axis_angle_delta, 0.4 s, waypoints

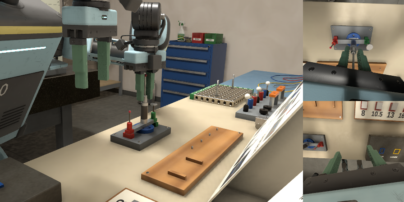R 440 -131 212, 0 0 -100, 0 -100 0, 70. L 455 124 121, 1 -1 -100, 47 88 0, 22. Camera 696 -588 310, -29 92 -26, 95 31 4

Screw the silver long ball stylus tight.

left position: 0.0 0.0 0.0; gripper: 1.3
